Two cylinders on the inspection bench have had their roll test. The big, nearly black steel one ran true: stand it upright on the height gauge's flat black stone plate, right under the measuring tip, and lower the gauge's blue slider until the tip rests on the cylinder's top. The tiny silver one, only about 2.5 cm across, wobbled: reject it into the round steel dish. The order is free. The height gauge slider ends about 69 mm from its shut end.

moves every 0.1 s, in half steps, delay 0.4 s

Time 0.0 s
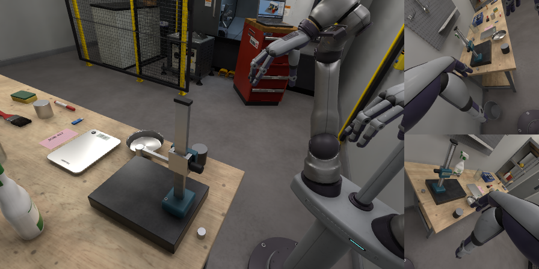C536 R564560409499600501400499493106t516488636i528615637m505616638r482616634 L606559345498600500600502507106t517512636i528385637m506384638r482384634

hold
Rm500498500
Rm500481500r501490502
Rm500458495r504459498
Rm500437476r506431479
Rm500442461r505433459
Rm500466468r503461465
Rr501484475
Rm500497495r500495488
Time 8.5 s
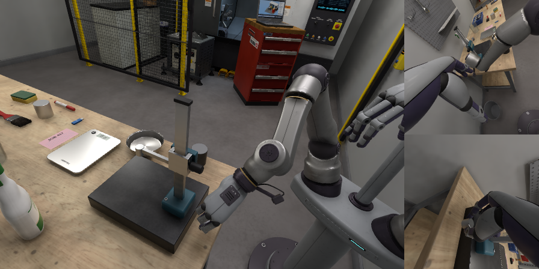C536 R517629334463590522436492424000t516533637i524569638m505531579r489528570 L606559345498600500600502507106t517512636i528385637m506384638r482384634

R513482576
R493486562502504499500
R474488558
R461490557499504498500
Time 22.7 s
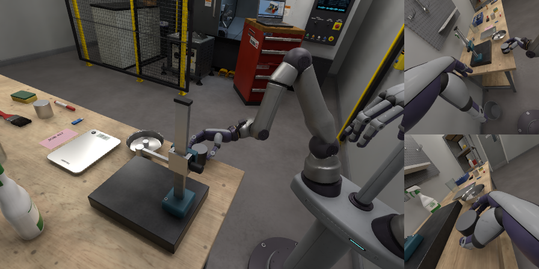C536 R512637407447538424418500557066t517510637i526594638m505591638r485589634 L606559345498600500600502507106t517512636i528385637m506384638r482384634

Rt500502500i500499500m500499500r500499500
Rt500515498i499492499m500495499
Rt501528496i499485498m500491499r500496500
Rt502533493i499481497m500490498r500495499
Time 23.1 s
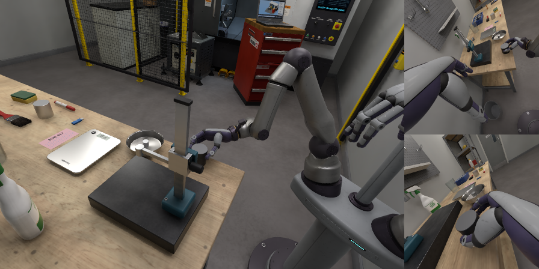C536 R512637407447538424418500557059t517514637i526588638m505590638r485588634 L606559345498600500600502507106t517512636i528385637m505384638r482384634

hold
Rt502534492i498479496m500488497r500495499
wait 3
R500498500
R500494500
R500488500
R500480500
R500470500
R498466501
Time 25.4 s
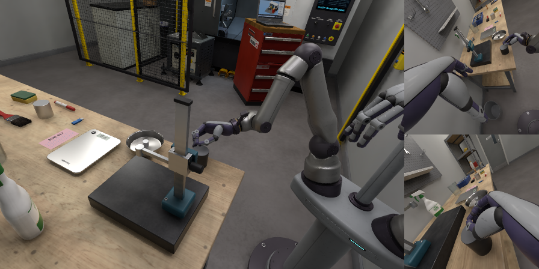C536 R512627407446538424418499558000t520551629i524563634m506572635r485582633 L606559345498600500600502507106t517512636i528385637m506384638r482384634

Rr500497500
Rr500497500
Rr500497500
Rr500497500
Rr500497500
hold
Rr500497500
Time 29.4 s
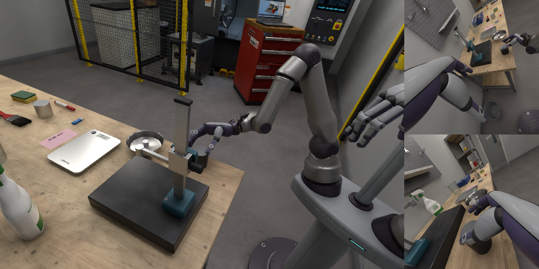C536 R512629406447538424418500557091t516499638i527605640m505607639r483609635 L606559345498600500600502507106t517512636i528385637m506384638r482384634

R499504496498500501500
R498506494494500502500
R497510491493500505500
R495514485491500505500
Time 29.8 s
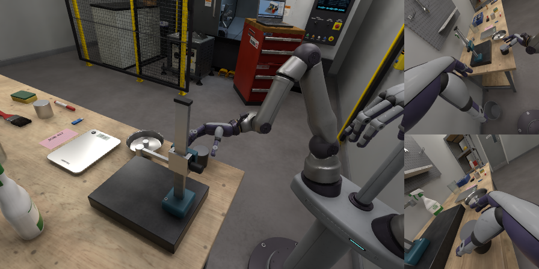C536 R512629406447538424418500557106t516490636i528612638m506613638r483613634 L606559345498600500600502507106t517512636i528385637m505384638r482384634

R493518481489500506500
R493520479489500506500
R493518479490500508500
R493516479488500509500
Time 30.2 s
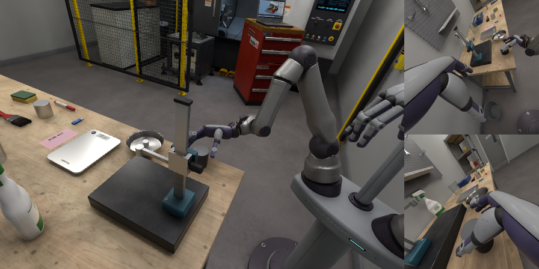C536 R511631404446533422418501557106t516490636i528612638m506613638r483613634 L606559345498600500600502507106t517512636i528385637m505384638r482384634

R491518480488500507500
R492516484489500506500
R495514485491500505500
R496510489493500505500
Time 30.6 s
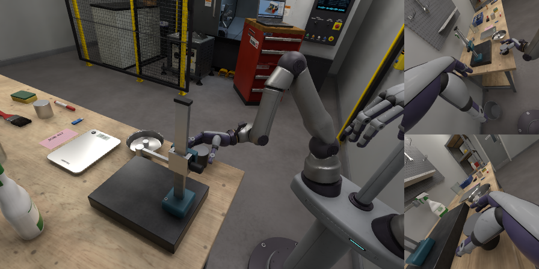C536 R509634400445524420418500557106t516490636i528612638m505613638r483613634 L606559345498600500600502507106t517512636i528385637m506384638r482384634

R497506492
R499504496498500501500
hold
hold
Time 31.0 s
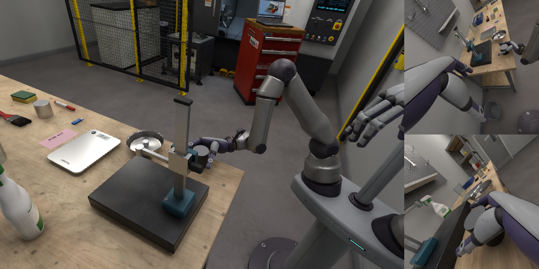C536 R508637396444516419418501557106t516490636i528612638m505613638r483613634 L606559345498600500600502507106t517512636i528385637m505384638r482384634

hold
R501500497t500506500i500496500m500495500r500496500
R501500496t500507500
Ri500496500m500495500r500496500
Rt500505500i500496500m500495500r500496500
R500500500t500506500i500496500m500495500r500495500
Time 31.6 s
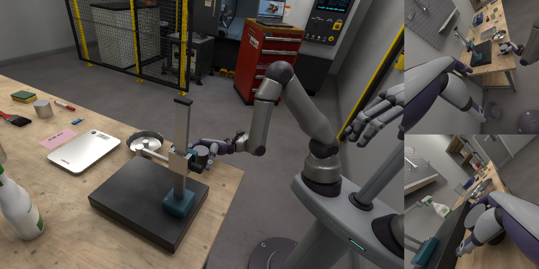C536 R508637396444515419418501557106t516490636i528612638m506613638r483613634 L606559345498600500600502507106t517512636i528385637m506384638r482384634

Rt500507500i500496500m500495500r500495500
Rt500506500i500496500m500495500r500495500
Rt500506500i500496500m500495500r500495500
Rt500506500i500497500m500495500r500495500
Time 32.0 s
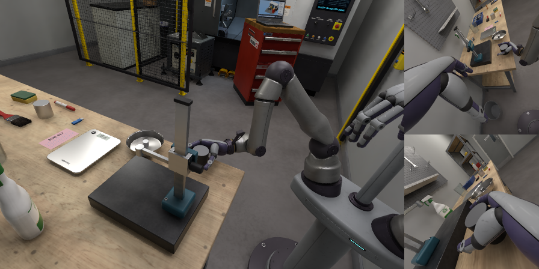C536 R508637395444515419418501557091t517499637i528606638m505606638r483608634 L606559345498600500600502507106t517512636i528385637m506384638r482384634

Rt500505500i500497500m500495500r500495500
Rt500505500i500497500m500495500r500495500
Rt500505500i500496500m500495500r500495500
Rt500504500m500495500r500495500
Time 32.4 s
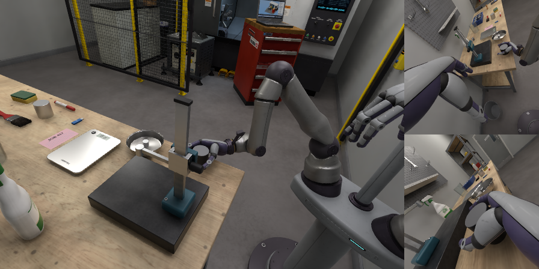C536 R508637395444515419418501557077t517507637i527601638m505599638r484601634 L606559345498600500600502507106t517512636i528385637m505384638r482384634

Rt500504500i500496500m500495500r500495500
Rt500503500i500496500m500495500r500495500
Rt500503500i500496500m500495500r500495500
Rt500503500i500496500m500495500r500495500
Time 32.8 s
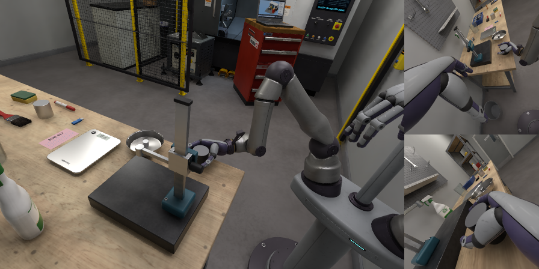C536 R508637395444515419418501557066t517513637i527597638m505593638r484595634 L606559345498600500600502507106t517512636i528385637m505384638r482384634

Rt500503500i500496500m500495500r500495500
Rt500503500i500496500m500495500r500495500
Rt500503500i500495500m500495500r500495500
Rt500503500i500495500m500495500r500495500
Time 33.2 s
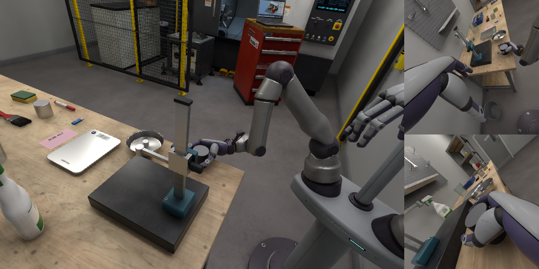C536 R508637395444515419418501557057t517517637i526592638m505587638r485589634 L606559345498600500600502507106t517512636i528385637m505384638r482384634

Rt500503500i499495500m500495500r500495500
Rt500503500i499494500m500495500r500495500
Rt500503500i499494500m500495500r500495500
Rt500504500i499494500m500495500r500495500
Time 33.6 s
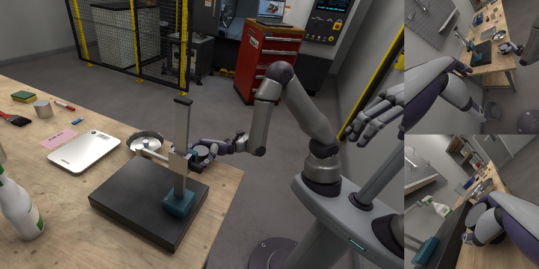C536 R508637395444515419418501557047t517520637i526587638m506580638r485582634 L606559345498600500600502507106t517512636i528385637m506384638r482384634

Rt500499500i499494500m500495500r500495500
Ri500499500m500495500r500498500
Rm500495500r500500499
Rm500495500
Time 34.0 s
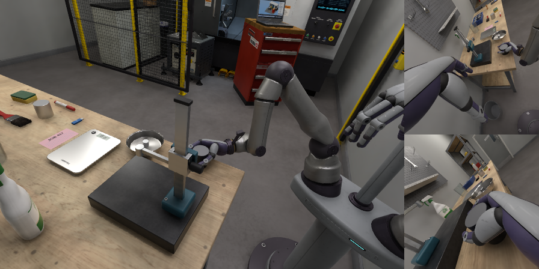C536 R508637395444515419418501557037t517523637i525579638m506574638r486576634 L606559345498600500600502507106t517512636i528385637m505384638r482384634

Rm500495500
Rm500495500
Rt500507499i500495499m500499499
Rt501519496i499488497m500496497r500499500
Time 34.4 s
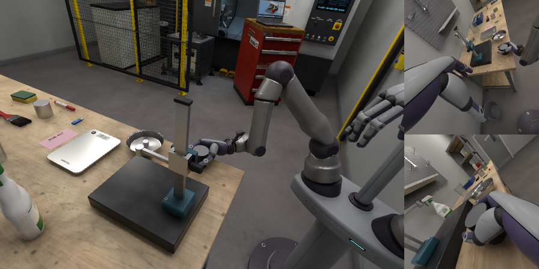C536 R508637395444515419418501557034t517522637i525578638m505567638r486574634 L606559345498600500600502507106t517512636i528385637m505384638r482384634

Rt502530492i499482495m500492495r500497499
R500498500t503529491i499484495m500490495r500495499
R500494500t502525493i499488497r500494499
R501490502
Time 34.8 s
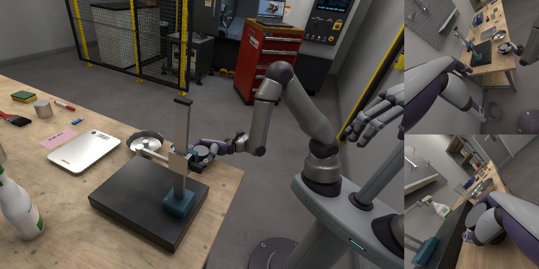C536 R508637395444515419418501557029t517525636i525575638m505565638r486575633 L606559345498600500600502507106t517512636i528385637m505384638r482384634

R501484502t502522494r500494499
R501480502t503523493
R498480501
R500482500
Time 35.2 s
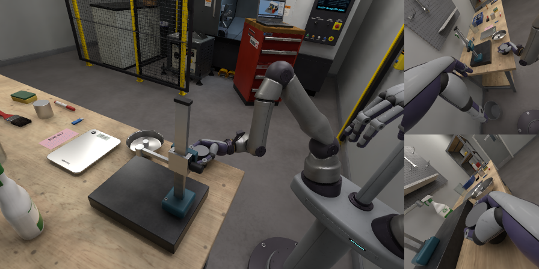C536 R508637395444515419418501557019t516531634i524570636m506563636r486573633 L606559345498600500600502507106t517512636i528385637m506384638r482384634

R500486500t507522494m500494497r500495498
R501484502
R501486502506500498500t508521494m500497499r500495499
R502490499508500497500t506523494i499489497r500499500
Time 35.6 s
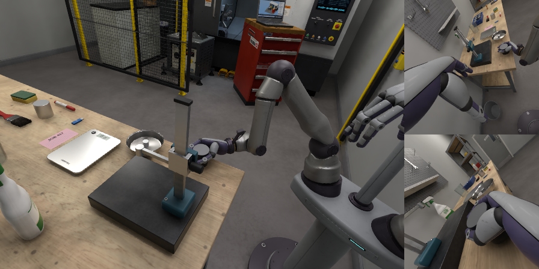C536 R508635395444514419418501557017t513532634i524570636m505561636r486571633 L606559345498600500600502507106t517512636i528385637m505384638r482384634

R500496500
hold
R501494502505500496500
hold
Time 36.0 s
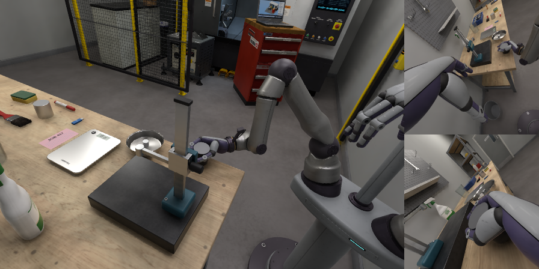C536 R508633395444514419418501557015t514533634i524568636m506559635r487569632 L606559345498600500600502507106t517512636i528385637m505384638r482384634

R501490502
R500486500
R500474500504498499500
R499462498
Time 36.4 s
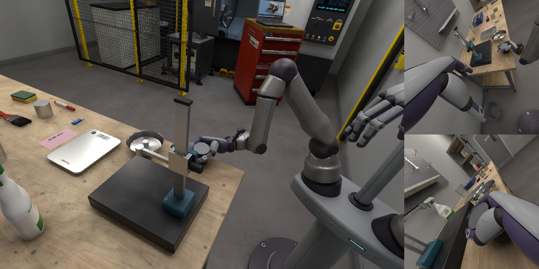C536 R508633395444514419418501557015t513532634i524568635m506559635r486570633 L606559345498600500600502507106t517512636i528385637m505384638r482384634

R499456496502496499500
R496458495502496499500
R491464493502494499500
R485470482502492499500
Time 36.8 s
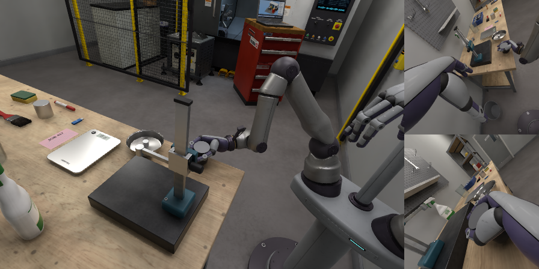C536 R507630395444514418417501556015t513532634i524568635m505559635r486571633 L606559345498600500600502507106t517512636i528385637m505384638r482384634

R476476475502492499500
R469478467502492499500
R464480464504492499500
R463484462504492499500
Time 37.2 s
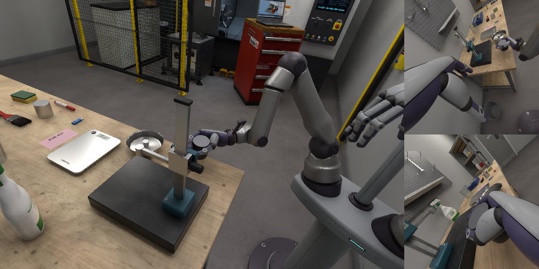C536 R506623393448511416415501553015t513532634i524568635m506559635r486571633 L606559345498600500600502507106t517512636i528385637m506384638r482384634

R463488462504492499500
R464492466504494499500
R465494468506494498500
R466494470506494498500
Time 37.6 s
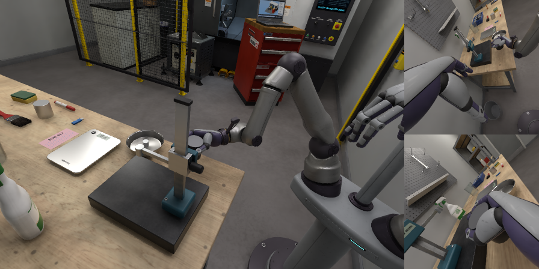C536 R499619385453509412412501547015t513532634i524568635m506559635r486571633 L606559345498600500600502507106t517512636i528385637m505384638r482384634

R465494468504496499500
R465492468504496501500
R465494468506496498500
R465494468506496498500
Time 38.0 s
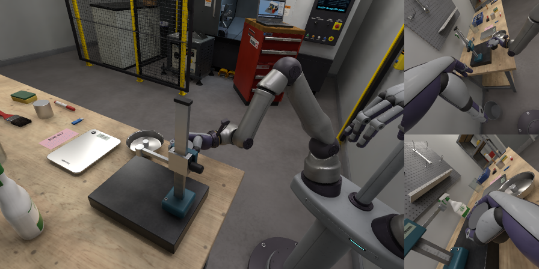C536 R491619378458509410409502542015t513532634i524568635m506559635r486571633 L606559345498600500600502507106t517512636i528385637m506384638r482384634

R467494467504496499500
R465492468504496499500
R467492467
R469494467
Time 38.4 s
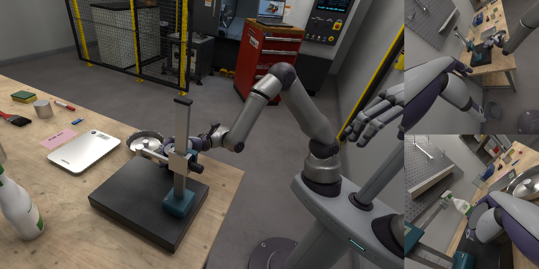C536 R483619371462509408408502538015t513532634i524568635m506559635r486571633 L606559345498600500600502507106t517512636i528385637m505384638r482384634

R471496468506500500500
R471496466
R472496463
R476500462
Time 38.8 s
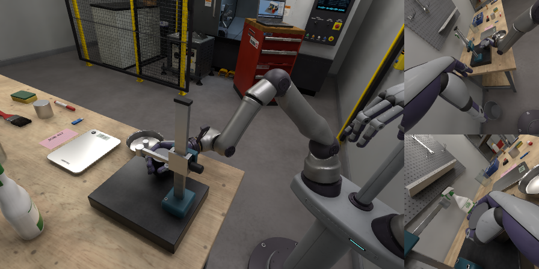C536 R475619363465508407407502536015t513532634i524568635m506559635r486571633 L606559345498600500600502507106t517512636i528385637m506384638r482384634

R479498465
R485498469
R488496479
R493496488
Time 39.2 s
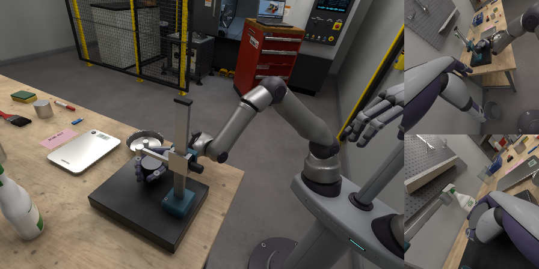C536 R469620355465508407406501535015t513533634i524568635m505559635r486571633 L606559345498600500600502507106t517512636i528385637m505384638r482384634

R495494493
hold
hold
hold
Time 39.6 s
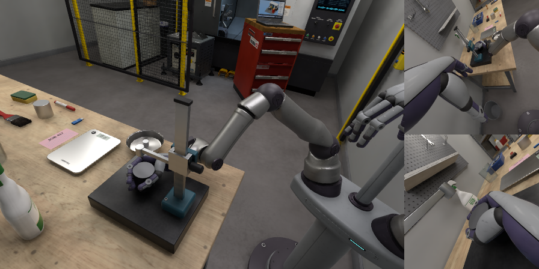C536 R465621349465508407407501536015t513533634i524568635m506559635r486571633 L606559345498600500600502507106t517512636i528385637m506384638r482384634

hold
hold
R503492501
hold
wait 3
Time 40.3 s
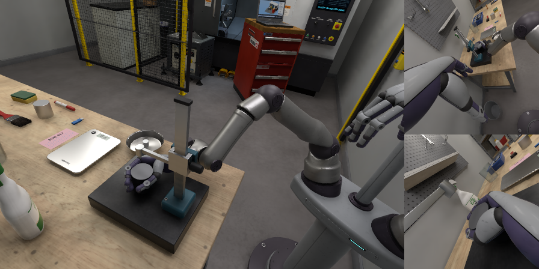C536 R465621349464508407407501536015t513533634i524568635m506559635r486571633 L606559345498600500600502507106t517512636i528385637m506384638r482384634

R501494502
R501498502504500499500
R499500503503500497500
R498502501503500497500
R500500500501500497500
R501500502
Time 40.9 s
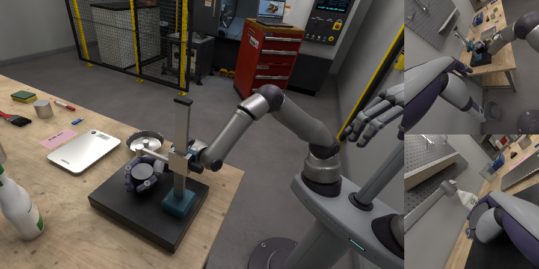C536 R465621349464508407407501536015t513533634i524568635m506559635r486571633 L606559345498600500600502507106t517512636i528385637m505384638r482384634

R501502502503500497500
hold
hold
R502502499
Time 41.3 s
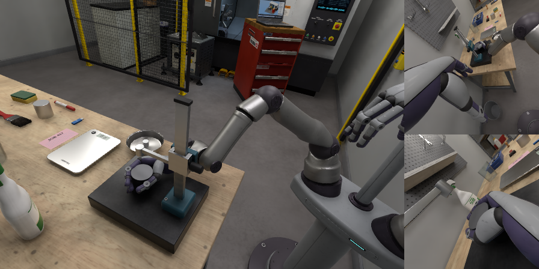C536 R465622349465506407407503536015t514533634i524568635m505559635r486570633 L606559345498600500600502507106t517512636i528385637m505384638r482384634

hold
hold
R502506499500500500500t502512497i500495499m500499499r500499500
Rt499500500i500499500m500501500r500501500
Rt500499500i500501500
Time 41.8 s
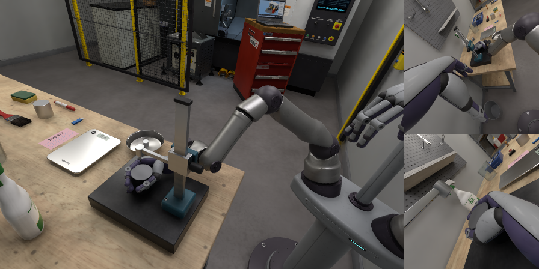C536 R465623349465506407407504536015t515533634i524568635m505559635r486570633 L606559345498600500600502507106t517512636i528385637m506384638r482384634

Rt500499500m500502500r500502500
Rt500499500i500501500m500502500r500503500
Ri500501500m500503500r500503500
Rt501490501i501510501m500514501r499510501
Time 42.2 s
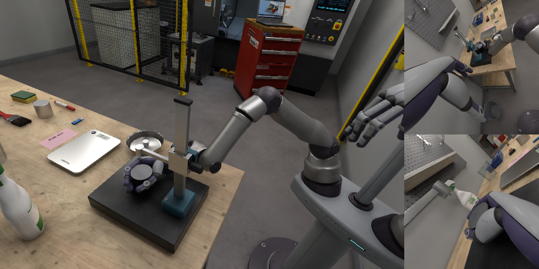C536 R464622349465505406406504535019t514530634i524570636m506560635r486571633 L606559345498600500600502507106t517512636i528385637m506384638r482384634

R504508499t502481502i502519502m500520502r499513501
Rt502478502i502525501m500523502r499514501
Rt501480501i502521500m500523501r499516501
Rt501484501i501514501m500523501r498519500
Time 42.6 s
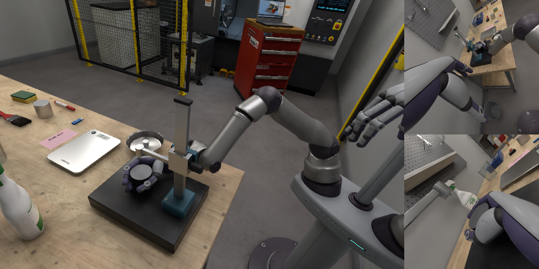C536 R464622349465505406406504535028t514527635i525576636m505566636r486576633 L606559345498600500600502507106t517512636i528385637m505384638r482384634

R500504500499500498500i501508500m500517500r499516499
Rt500497500i500503500r499509499
hold
hold
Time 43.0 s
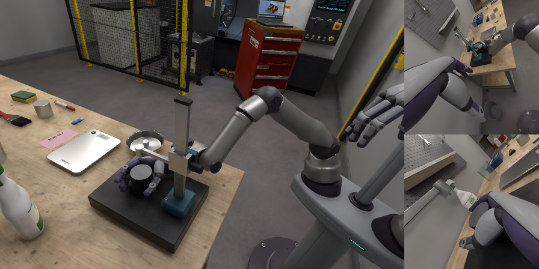C536 R465623349465506407407504535083t516500637i527603638m505597638r484597635 L606559345498600500600502507106t517512636i528385637m506384638r482384634

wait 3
R500502500
R499504498
hold
R500500500
hold
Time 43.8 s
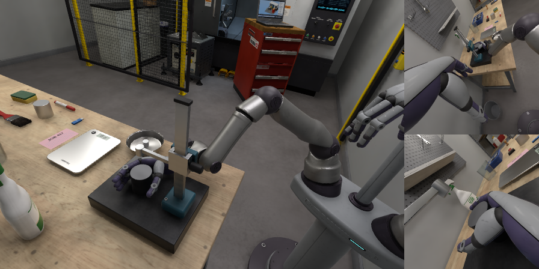C536 R465623349465506407407505535092t516497637i528606638m506606638r483606634 L606559345498600500600502507106t517512636i528385637m506384638r482384634

hold
R501498508t500499500r500501500
R502496516503500501500t500498500i500501500m500502500r500502500
R505490532503502503500
R507486544503502503500t500498500i500502500m500503500r500502500
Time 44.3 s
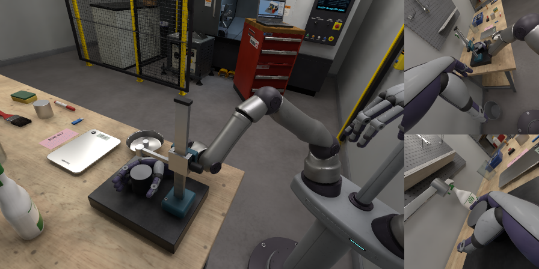C536 R465624349465506407407505535092t516497637i528606638m506606638r483606634 L606559345498600500600502507106t517512636i528385637m506384638r482384634

R512480551t500498500i500502500r500502500
R519478553503500501500t500498500i500502500m500502500r500502500
R527472550503502501500r500502500
R532468542501502502500i500501500
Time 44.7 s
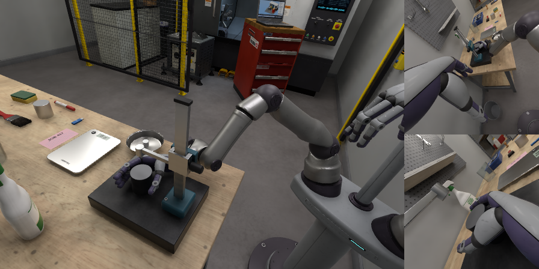C536 R466622354464507407407503536096t516495637i528607638m506608638r483608634 L606559345498600500600502507106t517512636i528385637m506384638r482384634

R537466538
R539466537498500501500
R539464533498502501500
R539462526498502501500
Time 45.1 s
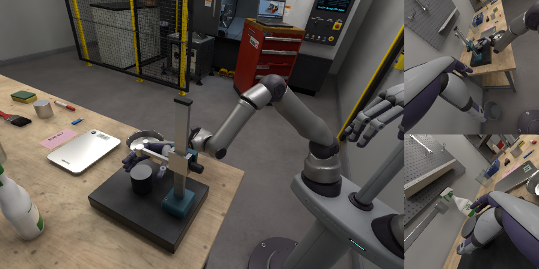C536 R471617365463508408407501538100t516493637i528609638m505610638r483610634 L606559345498600501600502507106t517512636i528385637m505384638r482384634

R544460516496502501500
R547460506496502501500
R553458494498504501500
R556458484498504501500
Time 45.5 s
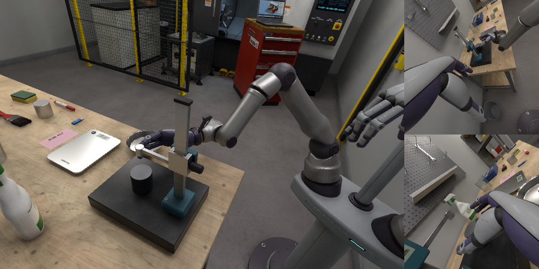C536 R479609373461507408408501539100t516493637i528610638m506610638r483610634 L606559345498600500600502507106t517512636i528385637m506384638r482384634

R553462475498504501500
R545464467496504501500
R540464458496502501500
R534466454496502501500t500501500i500498500m500499500r500499500
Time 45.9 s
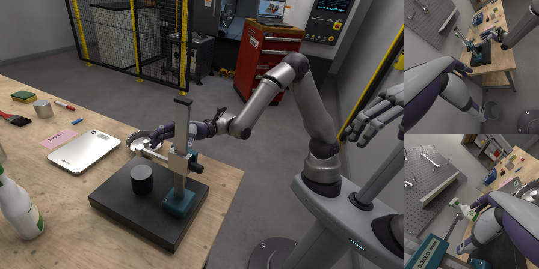C536 R490600373458504409409501542100t516493637i528610638m505610638r483610634 L606559345498600500600502507106t517512636i528385637m505384638r482384634

R527474452i500499500
R517484453t500502500i500498500m500498500r500498500
R501492457t500504501i500497501
R488498462t500501500i500499500r500498500
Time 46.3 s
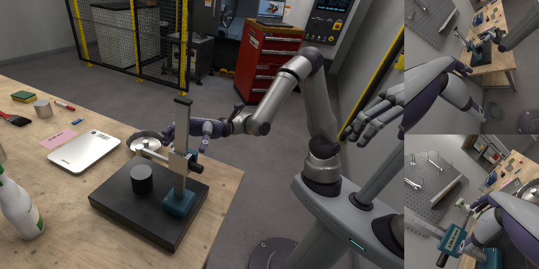C536 R500591365455502411411501545100t516493637i528610638m506610638r483610634 L606559345498600500600502507106t517512636i528385637m505384638r482384634

R485500471
R489498483
R493500492
hold
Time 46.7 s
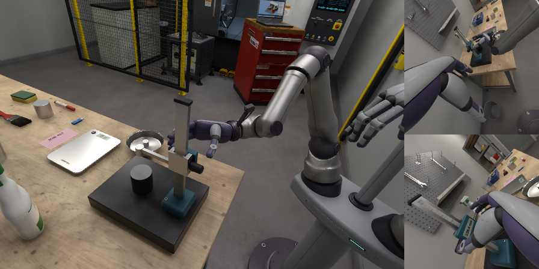C536 R502588355455501411411501545095t516496637i528607638m506608638r483609634 L606559345498600500600502507106t517512636i528385637m506384638r482384634

hold
Rt500502500i500497500m500497500r500497500
Rt500503500m500499500r500496500
Rt500514501i499492501m500495500
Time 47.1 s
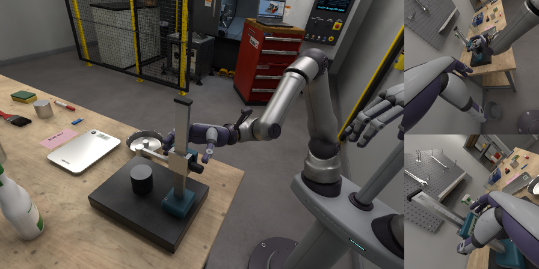C536 R500588351455501411411501545096t516495637i528607638m505608638r483608634 L606559345498600500600502507106t517512636i528385637m505384638r482384634

Rt500501500i500499500m500499500
Rt500509501i500493501m500495500
Rt500496499i500502499m500499500
Rt500499499i500499499m500497500r500497500
Rt500500499i500498499m500495500r500495500
